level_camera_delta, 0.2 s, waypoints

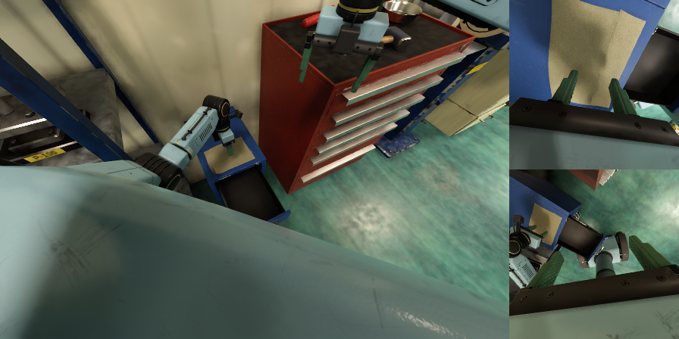R 170 245 380, 0 100 0, 95 0 -32, 110. L -117 609 460, 5 100 -7, 48 -8 -87, 53. Camera 1289, 0 86 50, 100 0 0

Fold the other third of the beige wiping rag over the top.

R500500500 L499496502506499503500
